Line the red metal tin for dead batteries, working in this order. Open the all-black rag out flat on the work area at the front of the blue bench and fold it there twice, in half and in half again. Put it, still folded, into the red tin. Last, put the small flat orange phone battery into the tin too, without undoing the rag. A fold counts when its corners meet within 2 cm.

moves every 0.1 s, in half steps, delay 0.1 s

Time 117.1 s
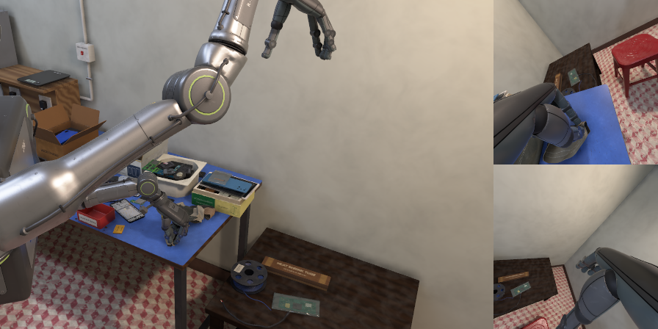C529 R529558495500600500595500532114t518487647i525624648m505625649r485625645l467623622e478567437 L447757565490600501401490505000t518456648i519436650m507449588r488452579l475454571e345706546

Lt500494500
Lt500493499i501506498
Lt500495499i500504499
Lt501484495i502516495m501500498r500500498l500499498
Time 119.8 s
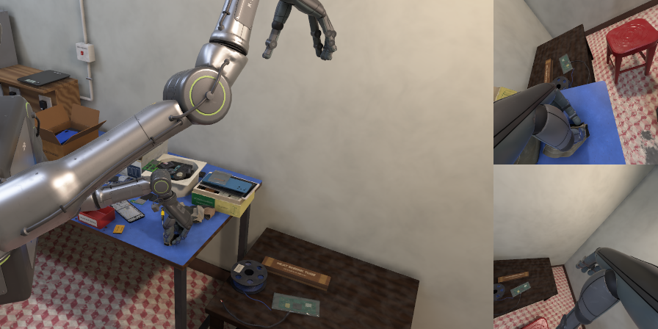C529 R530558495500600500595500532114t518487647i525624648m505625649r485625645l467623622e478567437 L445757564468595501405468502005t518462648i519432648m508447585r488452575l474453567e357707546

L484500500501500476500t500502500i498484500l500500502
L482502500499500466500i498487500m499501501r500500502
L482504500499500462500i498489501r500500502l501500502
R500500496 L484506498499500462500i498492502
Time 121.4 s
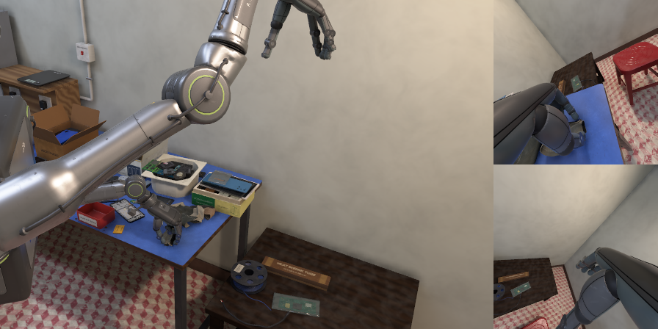C529 R529558495500600500595500532114t518487647i525624648m505625649r485625645l467623622e478567437 L442758564503600500400503509013t518466647i518422649m507449588r488452578l474454571e334705546

Lt500497500i500505500
Li500505500
Lt501497501i501506500
Lt501496500i501506500
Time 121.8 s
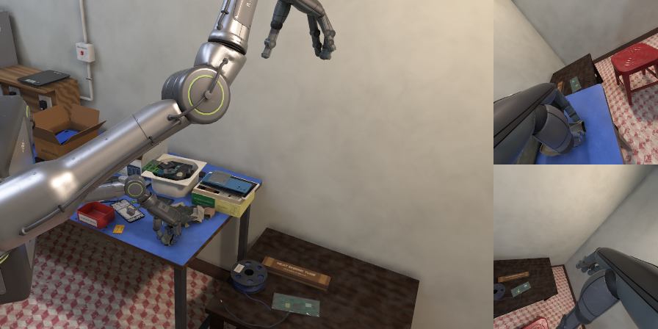C529 R529558495500600500595500532114t518487647i525624648m505625649r485625645l467623622e478567437 L442758564503600499401503510008t517465648i518429650m507448589r488452578l474454571e334705547

Lt501495500i501506500
Lt501493500i501506500
L500504498i501506500
L500504498t501492500i501507499
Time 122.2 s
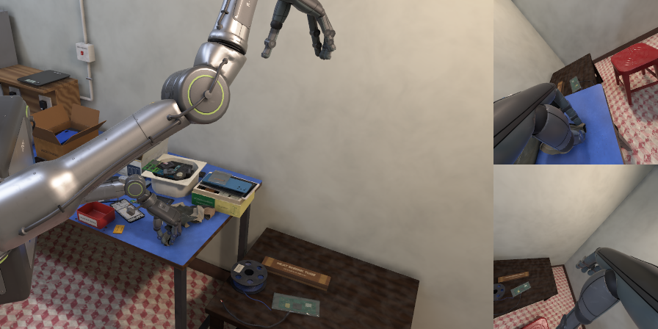C529 R529558495500600500595500532114t518487647i525624648m505625649r485625645l467623622e478567437 L442758564503600499401503510004t517463649i520435650m507448589r488452578l474454571e334705547

L500504498t501490499i501507498
Lt500489499
Lt501488498i500503499
Lt501488497i500505499m500500499
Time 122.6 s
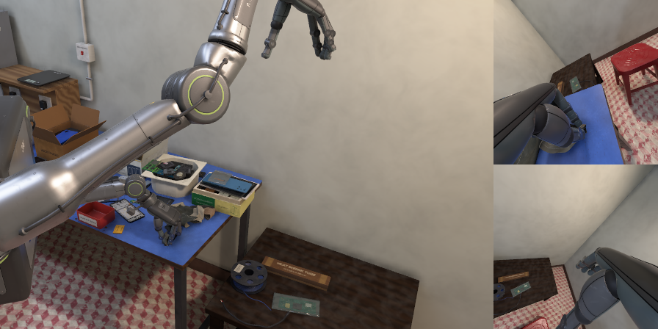C529 R529558495500600500595500532114t518487647i525624648m505625649r485625645l467623622e478567437 L442757564503600499401503510000t517460650i520440649m507448589r488452578l474454571e334705547

L498502500t502478492i502517493m500500497r500500497l501499498
Lt504468487i505528487m500500496l501499497
L498504500t504465485i506531485m500500496r500500496
L498504498m500500496r500500497l501499497
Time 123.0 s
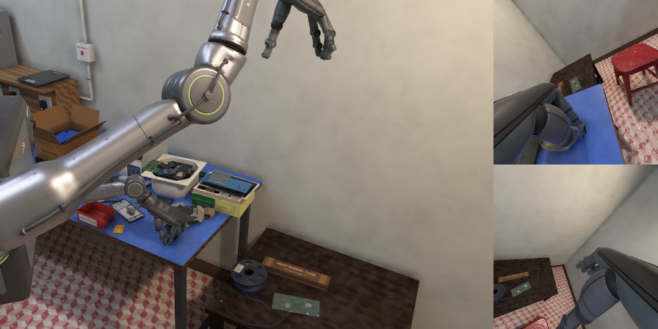C529 R530558495500600500595500532114t518487647i525624648m505625649r485625645l467623622e478567437 L442757564503600499401503510000t517457649i520440649m507448585r488452576l475453568e334705547

Lm500500496r500500497l501499497
Lm500500496r500500497
Lm501500496r500499497l500500497
Lm501500496r500499497
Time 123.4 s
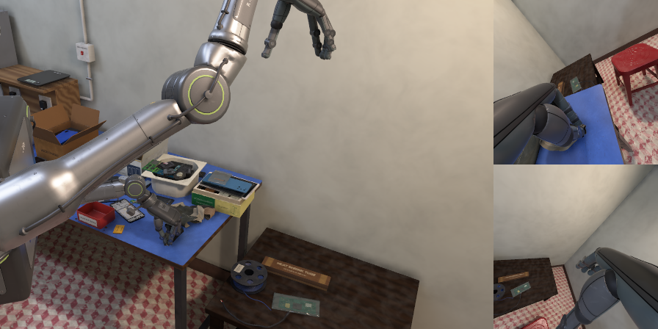C529 R529558495500600500595500532114t518487647i525624648m505625649r485625645l467623622e478567437 L442757564504600499401504510000t517457649i520440649m507448580r488452572l475452565e334705547

Lm500500496r500499497l500500497
Lm500499497r500499497
Lr500499497l500499498
L498498498m500498499
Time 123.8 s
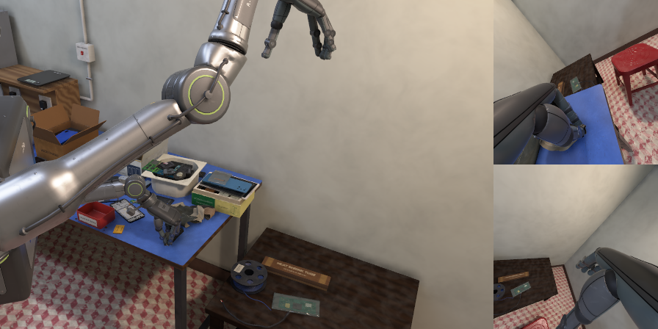C529 R529558495500600500595500532114t518487647i525624648m505625649r485625645l467623622e478567437 L442757564504600499401504510000t517457649i520440649m508448576r488451568l474452562e334705547

Lm500499499r499499498l500499499
Li506529485
L498496500t503475490i503520491m500501503r500500502l501501502
L498492498t502493496i500497499m500501507r500501504l501503504
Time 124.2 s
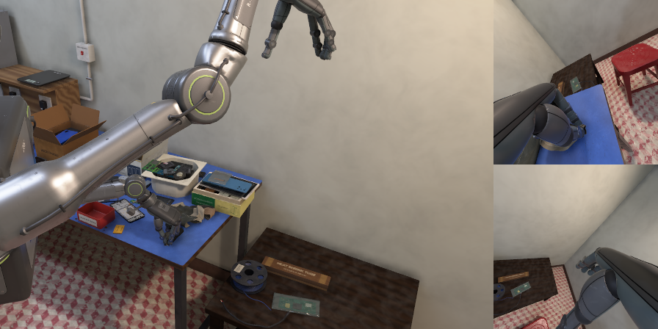C529 R529558495500600500595500532114t518487647i525624648m505625649r485625645l467623622e478567437 L442757564504600499401504510000t517457649i520440649m508446575r488450567l474450561e334705547

L498490498t501506499i497484501m500503510r500502509l501502508
L498488498t500509500i495482501m500502509r500501506l500501505
L498488498t500511501i496486499m500500507l500500503
L498488498t500505500i499497499m500500503r500500502l500500502
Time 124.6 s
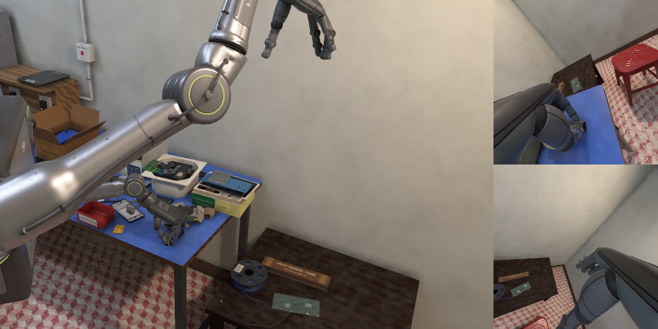C529 R529558495500600500595500532114t518487647i525624648m505625649r485625645l467623622e478567437 L442756564504600499401504510010t518464648i518423650m508449587r488451575l474453568e333704547

L500488498t500501500m499499502r500500502
L500488498t500499500i500502500r500500502l501500502
Lt500495499m500499500r500501502
Lt500499500l501500501
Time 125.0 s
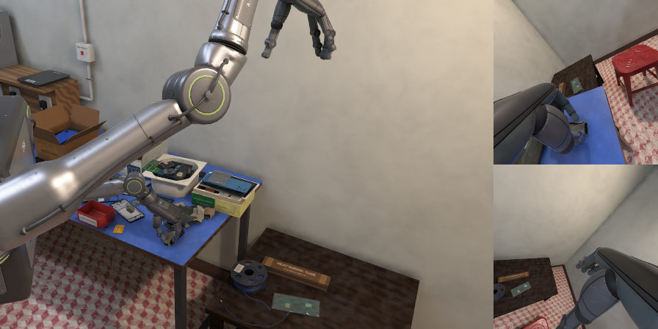C529 R529558495500600500595500532114t518487647i525624648m505625649r485625645l467623622e478567437 L442754564504600499401504510011t518465648i518423649m507448588r488452577l475453570e333704548

hold
Lr500500501
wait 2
L500498498500512500500t500503500i500498500
L502500498500526500500
L504500498500536500500
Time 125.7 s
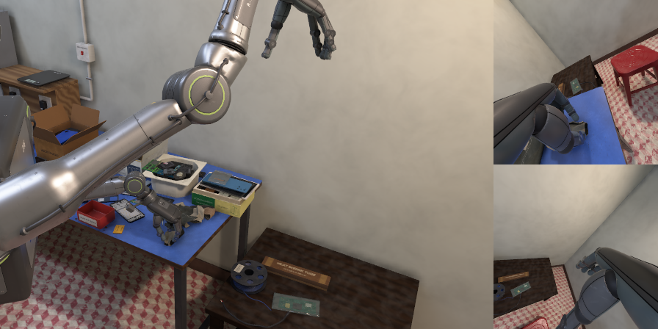C529 R529558495500600500595500532114t518487647i525624648m505625649r485625645l467623622e478567437 L442754564504600499401504513012t518465648i518423649m508448588r488452579l475453571e333703548

L504500498500538502500
L504502498502534502500
L502504496502528502500
L502508496502518504500
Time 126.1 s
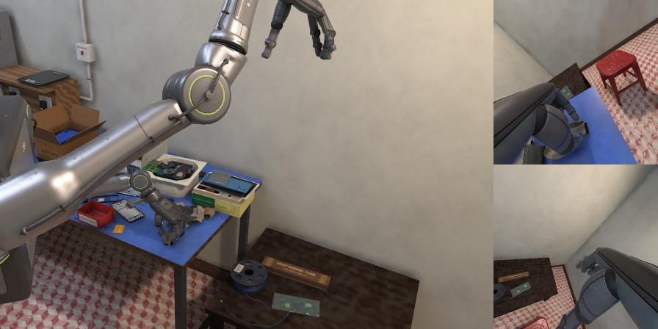C529 R530558495500600500595500532114t518487647i525624648m505625649r485625645l467623622e478567437 L443755564503600499406503534014t517467648i518422649m508448588r488452579l475453571e337702552

L500510496
L500508498
L498504498
hold
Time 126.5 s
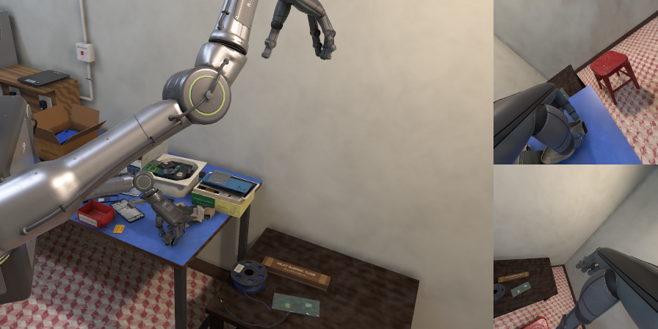C529 R529558495500600500595500532114t518487647i525624648m505625649r485625645l467623622e478567437 L443757564501600500408501540014t517467648i518422649m508448588r488452579l475453571e340702553

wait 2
L500500498
L500502498
L500504498
L498504498
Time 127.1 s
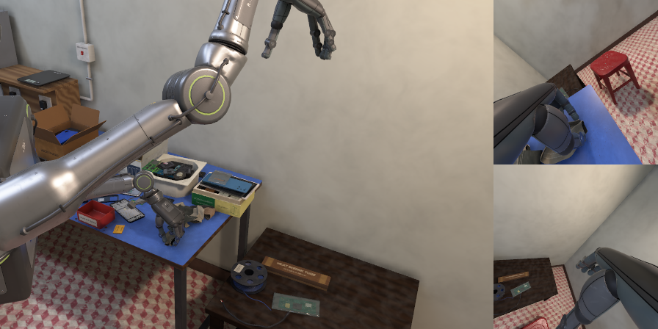C529 R529558495500600500595500532114t518487647i525624648m505625649r485625645l467623622e478567437 L443758564501600500408501540014t517467648i518422649m508448588r488452579l475453571e340702552

hold
hold
Lt501500500
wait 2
L496500500t501497500i500503500
L494500502498498498500t500496500i500504500
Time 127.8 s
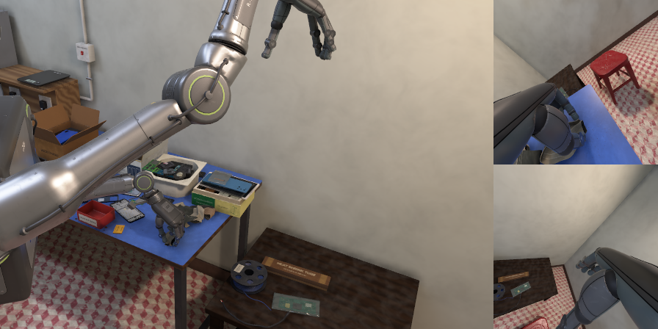C529 R529558495500600500595500532114t518487647i525624648m505625649r485625645l467623622e478567437 L443758564501600500408501540014t517467648i518422649m508448588r488452579l475453571e340702552

L492500502498498496500i500504500
L490500502498498492500t500496500i500505500
L488500502496500488500t500497500i500505500
L486500502492500484500t500497500i501505500
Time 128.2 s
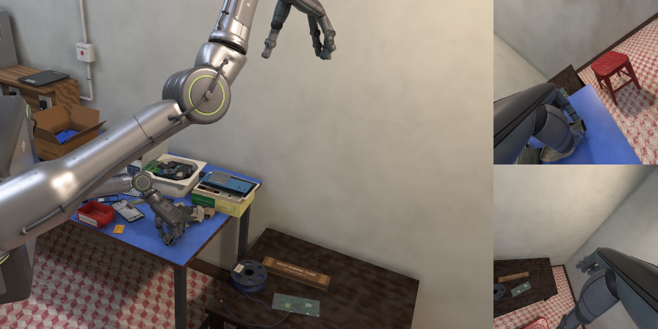C529 R529558495500600500595500532114t518487647i525624648m505625649r485625645l467623622e478567437 L443758564503600499408503539008t518463648i518426649m508448588r488452579l475453571e339702553

L486500504491500478500t500497500i501505500
L484500504487500470500t501497500i501505500
L482500506485500466500t500497500i500505500
L484502506485500466500t500497501i500506500
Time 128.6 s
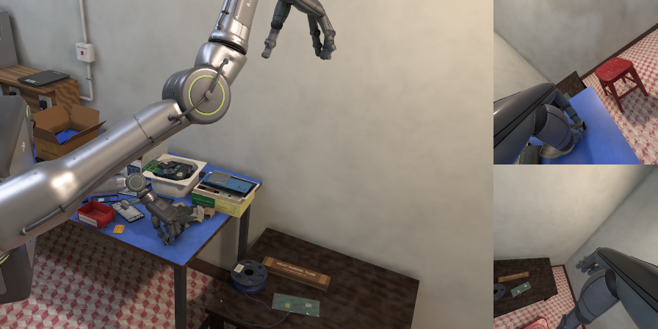C529 R529558495500600500595500532114t518487647i525624648m505625649r485625645l467623622e478567437 L441757565514599494409516539001t517459648i519432650m508448588r488452579l475453571e332700554

L488502506489498472500t501497501i501506500
L492504504494498482500t501497501i501507499
Lt500495500i501508498
Lt500498499i500505498
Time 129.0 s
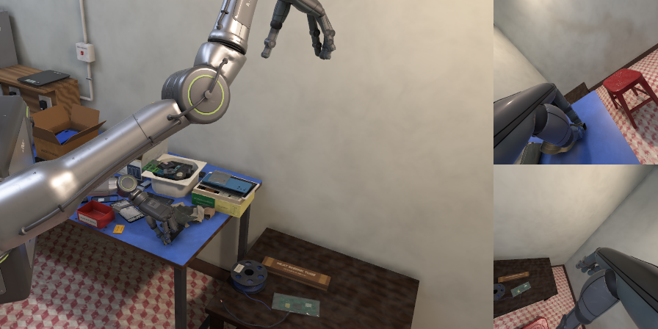C529 R529558495500600500595500532114t518487647i525624648m505625649r485625645l467623622e478567437 L440757565531594487413534537000t518455649i519436650m508448588r488452579l475453571e326698554

Lt500493498i501510497m500500499r500500499l500500499
Lt501489496i503514495m500500496r500500496l500500497
Lt501486496i503515495l501500497
Lm500500496r500500496l501499497
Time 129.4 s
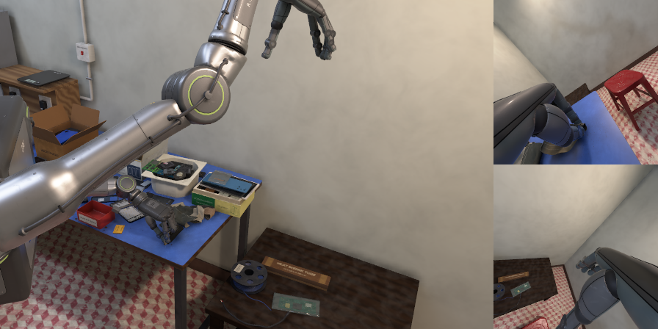C529 R529558495500600500595500532114t518487647i525624648m505625649r485625645l467623622e478567437 L440757565532594487414535536000t518455648i520436650m508448586r488452576l475453569e326698554

Lm500500496r500500497l501499497
Lm500500496r500500497
Lt501486496i502517494m500500496r500499497l500500497
L498500498t502477491i504526489m500500496r500499497l500500497
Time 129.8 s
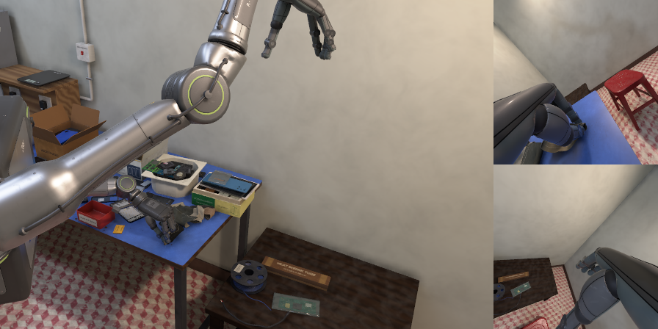C529 R529558495500600500595500532114t518487647i525624648m505625649r485625645l467623622e478567437 L440757566532594487414535536000t518455648i521436650m508448581r488452573l475452566e326698554

L498498498t503471488i505532485
L500492496504508504500t502478491i504525489m500501500r499500500l501500500
L502488496508516512500t501495497i501505497m500501506r500500504l501501503
L508488494512524518500t500509499i498486500m500500507l500501506
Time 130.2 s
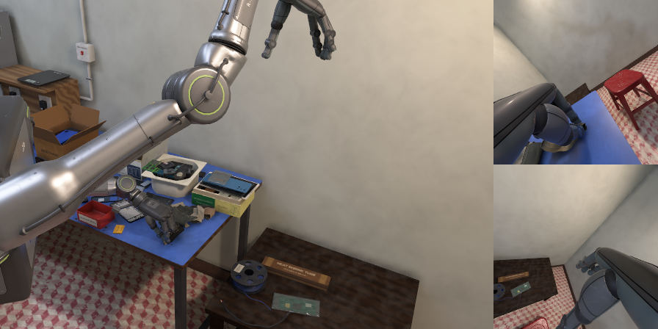C529 R530558495500600500595500532114t518487647i525624648m505625649r485625645l467623622e478567437 L439757565531594487414534537000t518454648i519437650m508448578r488452570l475452563e326698554

L512488494515528522500t500513500i498485499m500500508r500500503
L516492494517530524500t500514501i498484499m500500503r500500502l500500504
L518492494517530526500t500507501i499494500m500500503r500500502l500500502
L520494493517530526500t500501500i500499500r500500502l500500502
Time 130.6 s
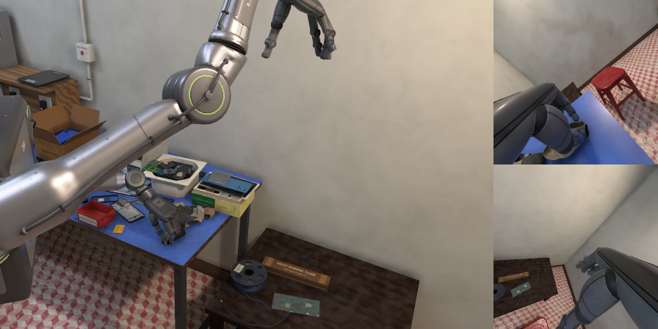C529 R530558495500600500595500532114t518487647i525624648m505625649r485625645l467623622e478567437 L441755565518598491418520553012t518465648i518423649m508449587r488452575l475453569e334698557

L520494493515530526500r500500502
L514496494511522520500i500502500r500500502
Lr500500502
Li500501500
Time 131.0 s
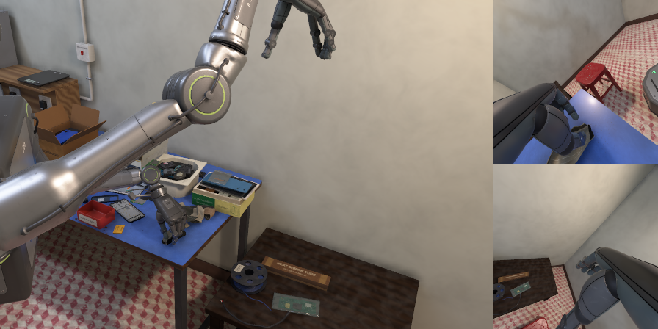C529 R530558495500600500595500532114t518487647i525624648m505625649r485625645l467623622e478567437 L443755565502600498426503567014t518466648i518421649m508448588r488452577l474453571e347699558

hold
hold
hold
hold
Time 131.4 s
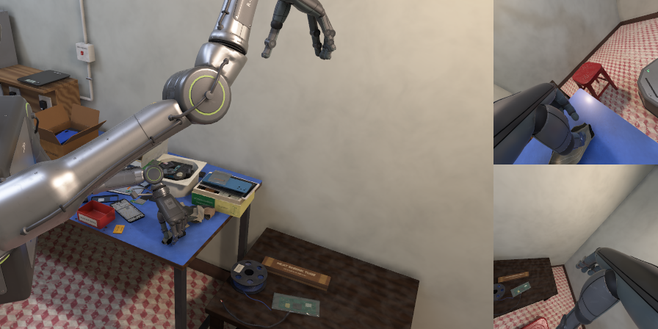C529 R529558495500600500595500532114t518487647i525624648m505625649r485625645l467623622e478567437 L443755565500600499427501569013t518466648i518422649m508448588r488452578l474453571e348699558

L500494502500506500500i500501500
L498492506500510500500t500496500i500504500
L496490510500514498500i500505500
L496492510500514498500t500496500
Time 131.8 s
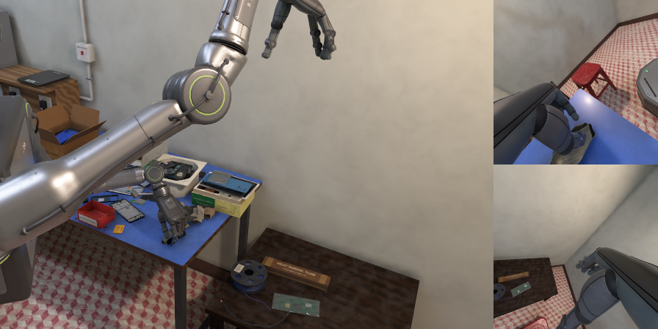C529 R530558495500600500595500532114t518487647i525624648m505625649r485625645l467623622e478567437 L444755565500600499429501571012t518466648i518423649m508448588r488452578l474453571e349699559

L498490510500516498500i500503499
L498490510500514500500t501492498i502509497m500500498r500500498l501500498
L498492506500510500500t500499500i500500501m499500501r499500500l501500500
L498496502t500497499i500502500m499500500
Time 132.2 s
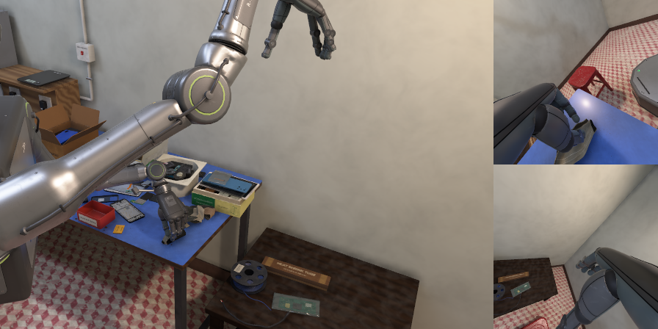C529 R529558495500600500595500532114t518487647i525624648m505625649r485625645l467623622e478567437 L443753567501600499436502577004t518461647i519430648m508448587r488452578l475453571e351697561

Lt500494498i500506498m500500497r500500497l500500498
Lt500502501i500498500m500500501r500500501l500500501
Li499495501l500500501
hold
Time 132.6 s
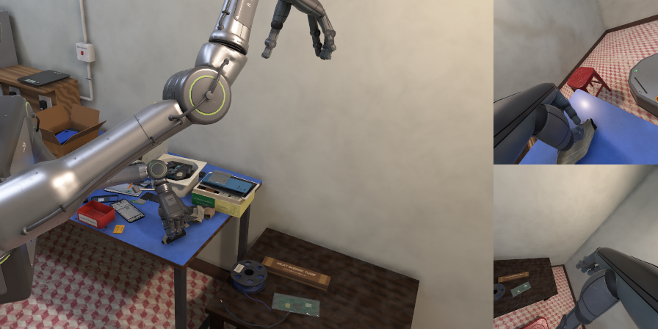C529 R529558495500600500595500532114t518487647i525624648m505625649r485625645l467623622e478567437 L443753568501600499438502578000t518457647i519432648m507448587r488452577l475453570e351697562

hold
hold
L494504500502504502500
L492510500504506504500t500502500i500498500
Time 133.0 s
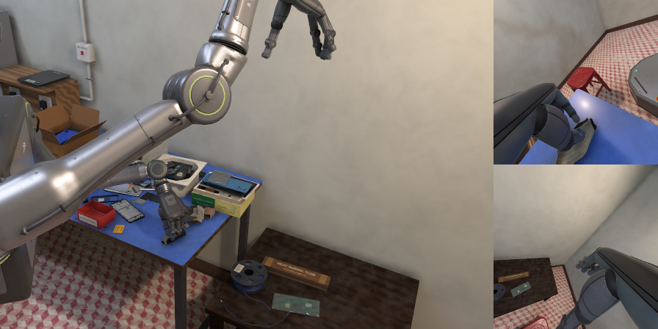C529 R529558495500600500595500532114t518487647i525624648m505625649r485625645l467623622e478567437 L443753568501600499438502578005t518461648i518428649m507448589r488452579l475453571e351697562

L496514498506502506500i500497500
L504512494508498506500
L508510490506496504500t500501500
L508506488504496502500
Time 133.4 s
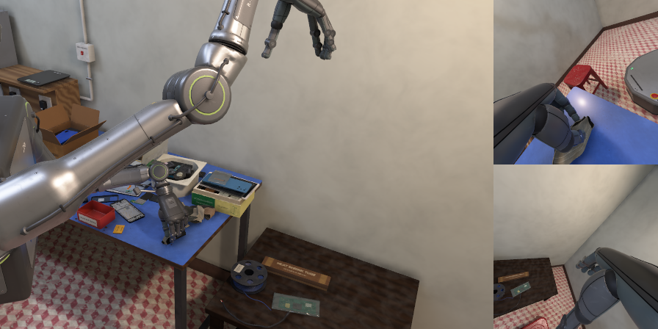C529 R529558495500600500595500532114t518487647i525624648m505625649r485625645l467623622e478567437 L443756568498600502438497579008t518463648i519426649m507448589r488452579l475453571e353698560

L506504490
L504502492500498498500
hold
hold
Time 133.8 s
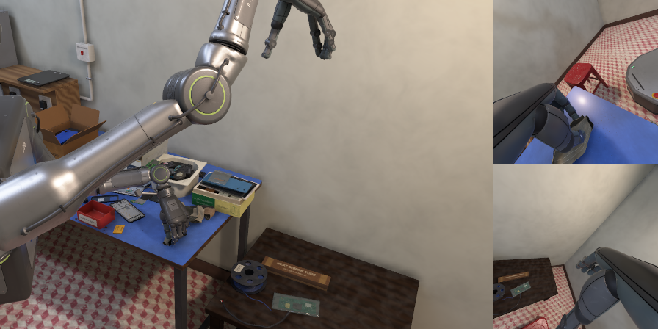C529 R530558495500600500595500532114t518487647i525624648m505625649r485625645l467623622e478567437 L444757566498600503437496578008t518463648i519426649m507448589r488452579l475453571e354699559

hold
L496498500486504490500
L494498502474506481500t500498500
L490496508471506477500t500495500i500503500
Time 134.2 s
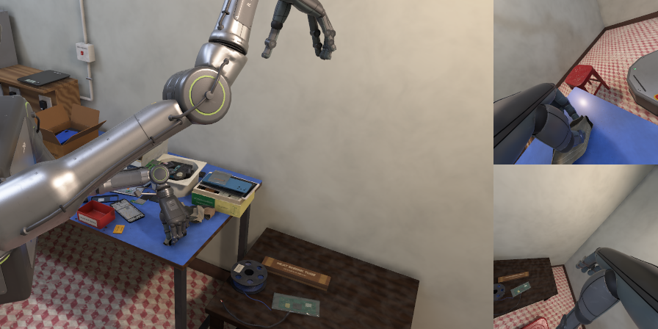C529 R530558495500600500595500532114t518487647i525624648m505625649r485625645l467623622e478567437 L444757566501600499438502578008t518463648i519426649m507448589r488452579l475453571e354699559

L490496508473502479500
L490498510476500481500t500495500i500504500
L492498508478500483500t500495500i500504500
L492500508480500485500t500496500i500504500
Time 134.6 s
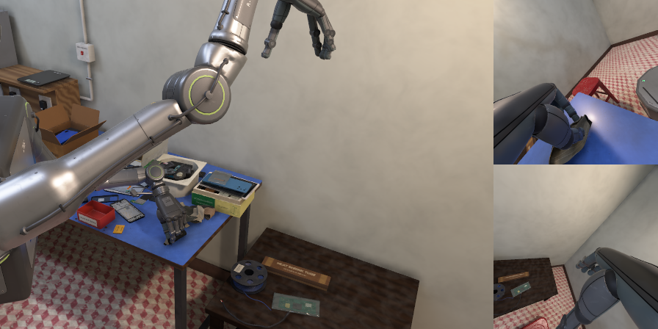C529 R529558495500600500595500532114t518487647i525624648m505625649r485625645l467623622e478567437 L443757567513598483441522578001t518457648i519429649m507448589r488452579l475453571e351696562

L492500508482500488500t500496500i500504500
L492500506486500490500t500496500i501504500
L494500504t500496500i501505500
Lt500496500i501505500
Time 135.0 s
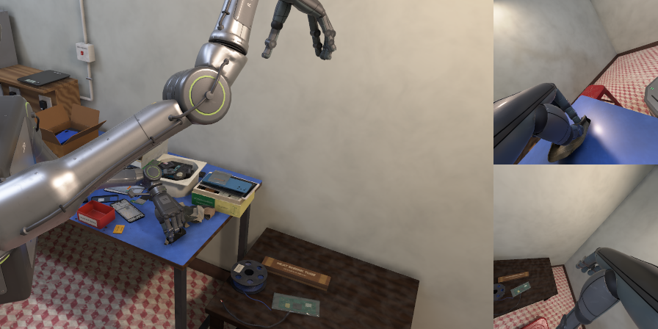C529 R530558495500600500595500532114t518487647i525624648m505625649r485625645l467623622e478567437 L442757568520594473443534575000t518452648i519433650m507448589r488452579l475453571e351695564

L498500498502500500500t500495500i501506500
Lt500494500i501508499
Lt500495499m500500499
Lt500490496i501513496m500500497r500500498l500500498
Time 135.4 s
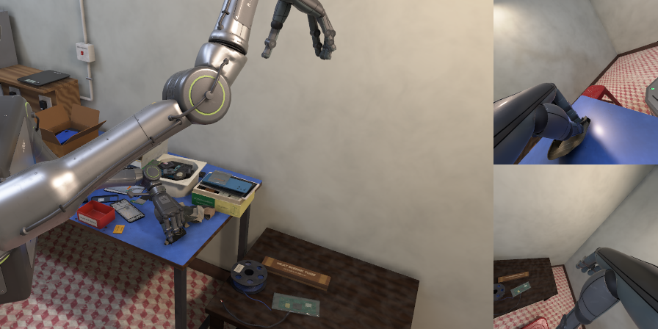C529 R529558495500600500595500532114t518487647i525624648m505625649r485625645l467623622e478567437 L442757569520594473443534575000t518450649i519433651m507448589r488452579l475453571e350695564

Lt501486495i502518495m500500496r500500496l501500497
Lt501485495m500500496
Lm500500496r500500496l501499497
Lm500500496r500500497l501499497
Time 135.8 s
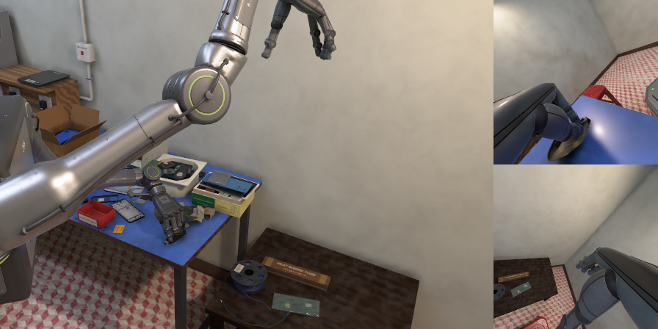C529 R529558495500600500595500532114t518487647i525624648m505625649r485625645l467623622e478567437 L442757569520594473443534575000t518451649i519435650m507448584r488452575l475453568e350695564

Lm500500496r500500497
L500500496506500506500m500500496r500499497l500500497
L502500494518500514500m500500496r500499497
L504498490529500523500m500500496r500499497l500500497
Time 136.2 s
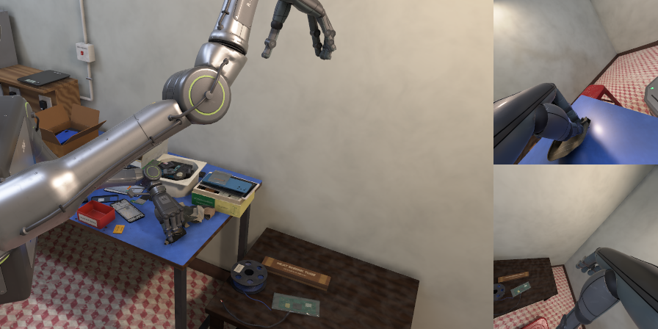C529 R529558495500600500595500532114t518487647i525624648m505625649r485625645l467623622e478567437 L442757569519595475443531576000t518451649i519435650m507448579r488452571l475452565e350695564

L504498488535500527500m500499497r500499497l500499497
L504498488537500527500r500499497
L506496488535500527500m500498498
L506496490529500521500r500498498l500499499
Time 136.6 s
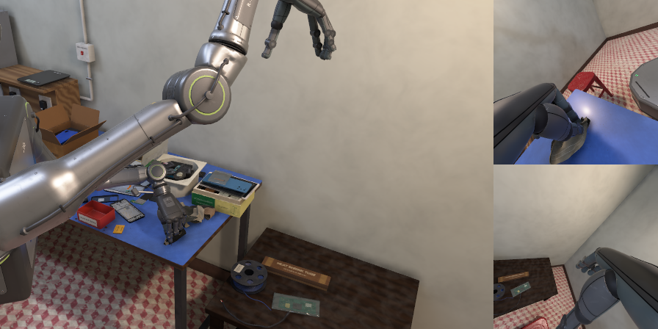C529 R529558495500600500595500532114t518487647i525624648m505625649r485625645l467623622e478567437 L442757568503600494440506580000t518452649i519435650m507447576r488451568l474451561e352697562

L504496494518500512500
Lr499498499
hold
hold
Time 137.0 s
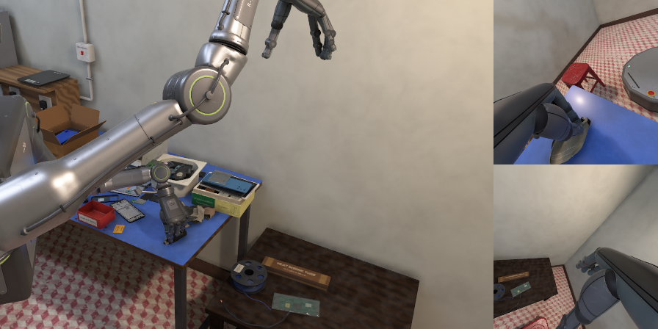C529 R530558495500600500595500532114t518487647i525624648m505625649r485625645l467623622e478567437 L443757568496600505440494580000t518452649i519435650m507446574r488449566l474451561e355699559

L498498498
hold
L498504498
L498510500
L498514500
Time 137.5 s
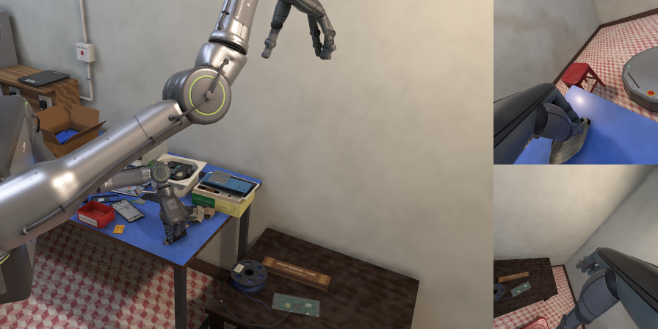C529 R529558495500600500595500532114t518487647i525624648m505625649r485625645l467623622e478567437 L443757568496600505440494580000t518452649i519435650m507446574r488449566l474450561e355699559

L498514500
L498516500
L496518500
L496520500
